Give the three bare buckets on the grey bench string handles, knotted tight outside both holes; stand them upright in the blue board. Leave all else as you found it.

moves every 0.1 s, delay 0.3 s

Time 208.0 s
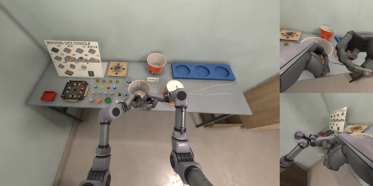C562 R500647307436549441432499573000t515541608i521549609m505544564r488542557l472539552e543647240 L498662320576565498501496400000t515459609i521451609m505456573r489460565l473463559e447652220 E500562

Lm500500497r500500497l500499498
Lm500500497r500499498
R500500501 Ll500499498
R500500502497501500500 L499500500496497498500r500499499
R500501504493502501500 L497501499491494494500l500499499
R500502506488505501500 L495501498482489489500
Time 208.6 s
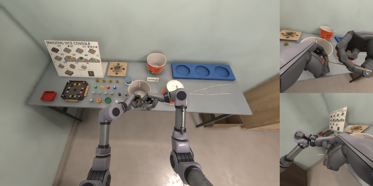C562 R500647307436549441432499573000t515541608i521549609m505544564r488542557l472539552e543647240 L498662320576565498501496400000t515459608i521451609m505456567r488459559l473462555e447652220 E500562

R500502509483507502500 L493502498475484485500
R500502511479508503500 L492501498470480482500
R500502511478509503500 L493501498469478481500
R500502511479509503500 L494501500470476480500
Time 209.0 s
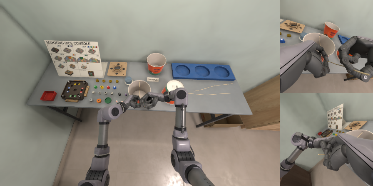C562 R499647309431537438436511576000t515541608i521549609m505544564r488542557l472539552e545646241 L496662320585553497514471405000t515459608i521451609m505456567r488458559l473461554e444652221 E500562

R501502511479510504500 L495502501470474480500
R501501511479510504500 L496502501470475481500
R502502512478509502500 L498501502470475481500
R502502513477508500500 L499500503470476480500
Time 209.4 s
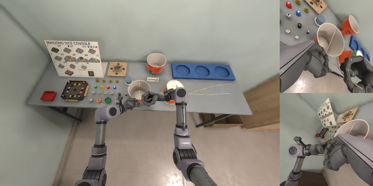C562 R499647313423517438444530577000t515541608i521549609m505544564r488542557l472539552e547646243 L494662320595530508527433431000t515459608i521451609m505456567r488458559l473461554e442652221 E500562

R502502513476508498500 L500499503469478478500
R502502513475507495500 L501499503469480477500
R502503511475506494500 L501499504469481478500
R503503508478506495500 L503499504466482480500
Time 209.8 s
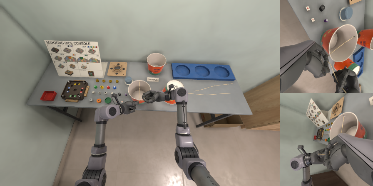C562 R500647319415495447453554570000t515541608i521549609m505544564r488542557l472539552e549645244 L493661322594511533519405477000t515459608i521451609m505456567r488458559l473461554e441652221 E500562

R504504504482506496500 L503498503464484481500
R505506500485506497500 L504498502463486483500
R505507498486506497500 L503498502461486485500
R503509495487506498500 L503498503463487487500
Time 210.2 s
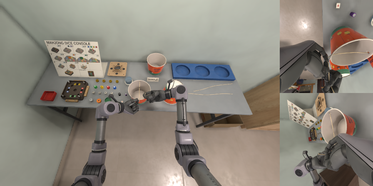C562 R501648324410484460464579550000t515541608i521549609m505544564r488542557l472539552e549644247 L494660324582506556485406532000t515459608i521451609m505456567r488458559l473461554e441651227 E500562

R499513492488507498500 L503498503466488488500
R495519487488508498500 L502499502467488489500
R492521484488509500500 L502500501468488490500
R490521484485509505500 L502500501467488492500
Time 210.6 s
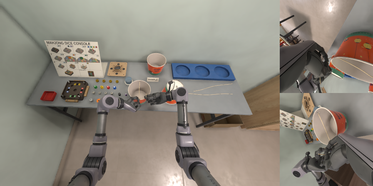C562 R502651323406481471470588537000t515541608i521549609m505544564r488542557l472539552e550645245 L495660326574521564461436566000t515459608i521451609m505456567r488458559l473461554e441649234 E500562

R489521484481508512500 L504499502465486492500
R488517487478507519500 L506499503464483493500
R487514489476507524500 L507500503463481493500
R487508493476506525500 L508500503466479493500
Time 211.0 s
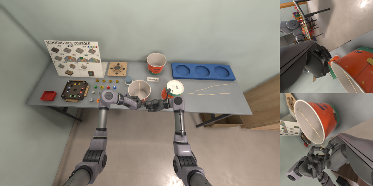C562 R498660317405473488471593522000t515541608i521549609m505544564r488542557l472539552e547649235 L495661326567543561442479578000t515459608i521451609m505456567r488458559l473461554e441647241 E500562

R488504497478504524500 L507500503470478493500
R492502499484502518500 L505500502478483495500
R496501500490501511500 L503500502487489497500
R498500500495500506500 L502500501494494498500
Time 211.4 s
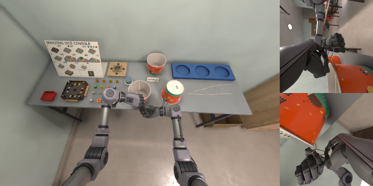C562 R493663314420441511441580495000t514541608i521549609m505544564r488542557l472539552e547651228 L498662327556566550421523558000t515459608i521451609m505456567r488458559l473461554e443645244 E500562

R499500500499500502500
hold
hold
R500501501 L499501501
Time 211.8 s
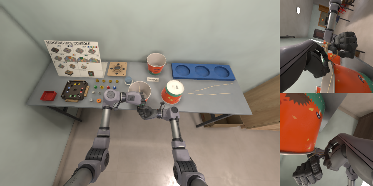C562 R492663314430432521429569486000t514541608i521549609m505544564r488542557l472539552e547651228 L499662327552572546416535541000t515459608i521451609m505456567r488458559l473461554e444646242 E500562

L499503501
R499502502 L499503501
R499502502 L499503500
hold
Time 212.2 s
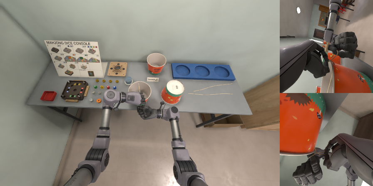C562 R492664315430432520429569487000t514541608i521549609m505544564r488542557l472539552e547651229 L499663327552572546416535541000t515459608i521451609m505456567r488458559l473461554e444646242 E500562

R500500501
hold
hold
R502499499503500496500 L499499500504504501500
R505497497507499491500 L498498499510508503500
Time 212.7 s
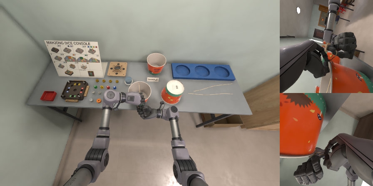C562 R492664315430432520429569487000t514541608i521549609m505544564r488542557l472539552e547650230 L499663327552572546416535541000t515459608i521451609m505456567r488458559l473461554e444646242 E500562

R508495496513498484500 L496497498518515505500
R511492496519497479500 L494497497526520506500
R514489501524496475500 L493498497534522507500
R515487506526494474500 L493499496537521508500
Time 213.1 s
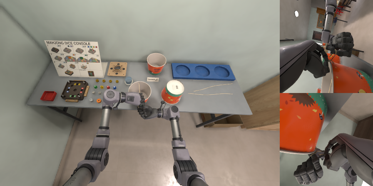C562 R493664315426435517434574490000t514541608i521549609m505544564r488542557l472539552e547651229 L498663327553570548418530548000t515459608i521451609m505456567r488458559l473461554e443646243 E500562

R514484511524492479500 L495500496537518508500
R512481515521491484500 L496500498537516507500
R510479518517490492500 L497501498534514508500
R508479517513491498500 L498500497532512509500
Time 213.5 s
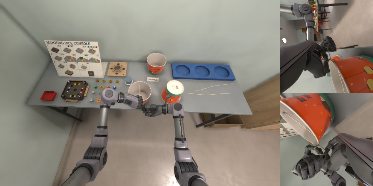C562 R497661314407463495462592514000t514542608i521549609m505544564r488542557l472539552e548651229 L496661326563551558435494576000t515459608i521451609m505456567r488458559l473461554e441646243 E500562

R505482515512492501500 L499501497533512510500
R502486510512492502500 L499501496534512512500
R499490505513493503500 L498502495537513514500
R497493502514494503500 L498502495539514515500
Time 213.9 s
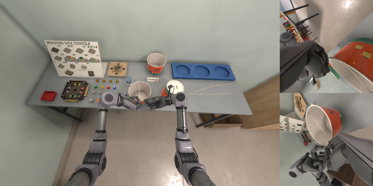C562 R502653320405481475473590534000t514542608i521549609m505544564r488542557l472539552e549647240 L495660325572527564455448573000t515459608i521451609m505456567r488458559l473461554e441648237 E500562

R496495499516495503500 L498502495538515516500
R496495496518495504500 L497502495537516518500
R497496491522494505500 L498501495535518521500
R498497486525493505500 L499501494534520523500
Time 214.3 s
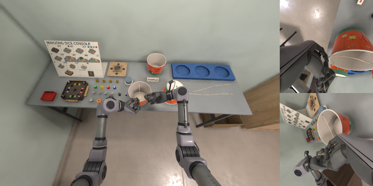C562 R502648322410484460465580549000t514542608i521549609m505544564r488542557l472539552e550644246 L495660323582506557484407534000t515459608i521451609m505456567r488458559l473461554e441652226 E500562

R499498484526493504500 L500500495532521523500
R499498485525492503500 L501500495531522522500
R499498487523491501500 L503500497531524521500
R499498488522491498500 L504499498531526520500
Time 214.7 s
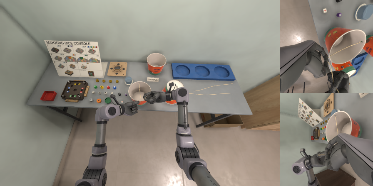C562 R501647317414494448455557569000t514542608i521549609m505544564r488542557l472539552e550646242 L494661320593509535516403483000t515459608i521451609m505456567r488458559l473461554e442653220 E500562

R499498489520491497500 L504498498527524518500
R500498489518492497500 L504498497524522516500
R502498491512494497500 L505498496517516510500
R504499492506497498500 L506499495510509506500
